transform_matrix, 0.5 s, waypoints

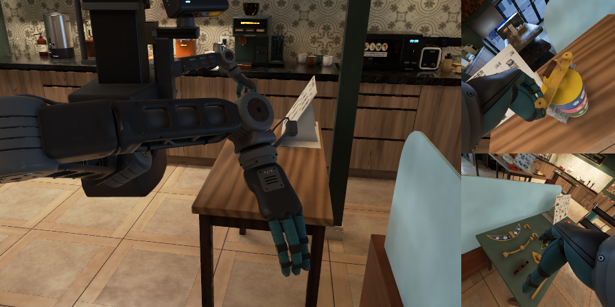R 362 -445 1054, 14 5 -99, 26 -96 -1, 96, tips 15 -12 123, 21 106 124, 4 106 125, -13 107 122. L 349 752 981, -1 0 -100, -97 26 1, 24, tips 15 -28 124, 24 -67 125, 6 -66 125, -10 -42 56. Base. Camera 262 -990 1438, 1 93 -38, 100 -1 0
right matrix: 0.955 0.263 0.136 0.362 0.258 -0.965 0.051 -0.445 0.144 -0.014 -0.989 1.054; gripper: 0.096; thumb: 0.015 -0.012 0.123; index: 0.021 0.106 0.124; middle: 0.004 0.106 0.125; ring: -0.013 0.107 0.122
left matrix: -0.260 -0.966 -0.006 0.349 -0.966 0.260 0.001 0.752 0.001 0.006 -1.000 0.981; gripper: 0.024; thumb: 0.015 -0.028 0.124; index: 0.024 -0.067 0.125; middle: 0.006 -0.066 0.125; ring: -0.010 -0.042 0.056
base: 0.000 0.000 0.000

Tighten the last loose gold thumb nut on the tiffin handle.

right matrix: 0.955 0.263 0.135 0.362 0.258 -0.965 0.050 -0.445 0.143 -0.013 -0.990 1.054
left matrix: 0.573 -0.820 0.000 0.348 -0.820 -0.573 0.000 0.750 -0.001 0.000 -1.000 0.982; gripper: 0.032; thumb: 0.016 -0.024 0.124; index: 0.024 -0.070 0.125; middle: 0.006 -0.070 0.125; ring: -0.010 -0.041 0.061
